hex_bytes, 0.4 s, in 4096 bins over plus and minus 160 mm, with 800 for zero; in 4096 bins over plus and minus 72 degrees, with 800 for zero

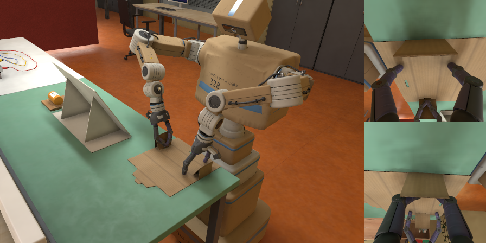R -32 672 986, 25 93 -27, 74 0 68, 0, tips 0 -4 145, 0 5 146. L 90 677 852, -14 98 16, -74 1 -67, 97, tips 0 57 146, 0 -57 146. Base. Camera 695, 3 49 87, 100 -6 0

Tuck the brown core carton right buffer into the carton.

75A8067BE7FB830802FFF8008008008008008007C68196F280080080047580080080080080F7F6800800800
